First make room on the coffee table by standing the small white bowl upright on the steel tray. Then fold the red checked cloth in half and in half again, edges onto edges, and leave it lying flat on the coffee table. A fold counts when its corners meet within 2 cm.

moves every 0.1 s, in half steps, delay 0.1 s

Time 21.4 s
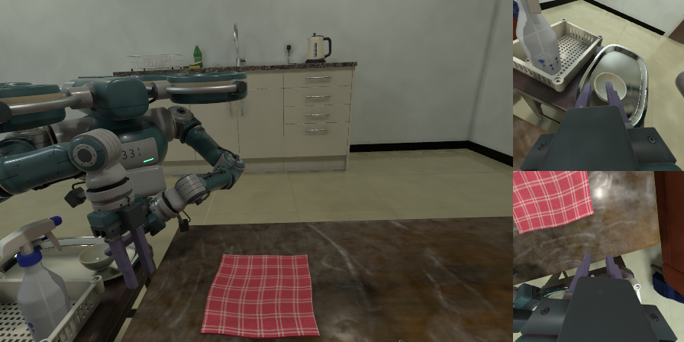C520 R446589356513599497461502408028e384542364 L408598396416550480461469587027e476575461

hold
R500490500e500490500 L500490500e502488501
R500474500e500474500 L500474500e502472501
R500458500e500460500 L500458500e500458500
R500448500e500452500 L500450500e500452500
R500442500e502446501 L500444500e503448499
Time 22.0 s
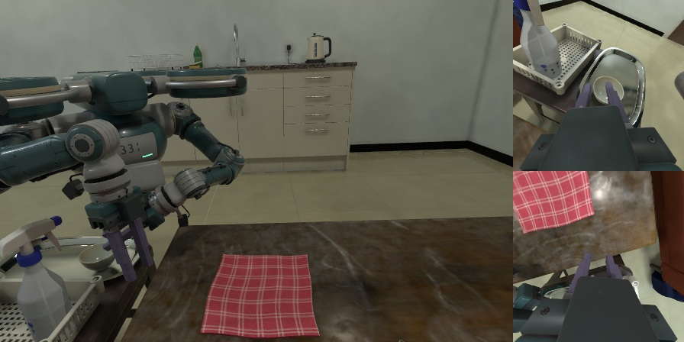C520 R446582356513599497461503408028e385535364 L408592396416550480461469587027e476567461

R500448500e502450501 L500448500e503452499
R500458500e500458500 L500456500e500458500
R500466500e500462500 L500464500e497460501
R500478500e498470499 L500478500e496470503
L500492500
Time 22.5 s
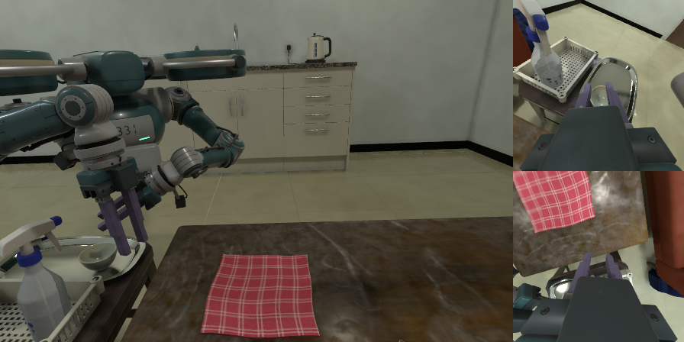C520 R446571356513599497461502408028e385525364 L408581396416550480461469587027e476558461

hold
hold
hold
hold
R506504507500498500500 L515502501504490497500
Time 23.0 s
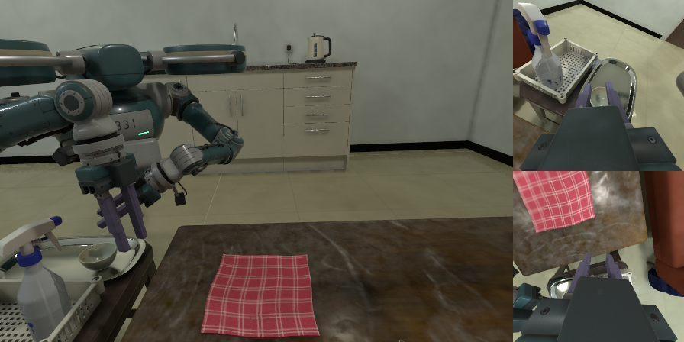C520 R446570356513599497461502408028e384524364 L408580396416550480461469587027e476556461

R510510516500496500500 L533508500506480496500
R519520531499494497500 L562516501512466494500
R525528541499492497500 L584520500517454492500
R529532547499490497500 L601522502520446492500
R531534550499490497500 L606524501520442492500
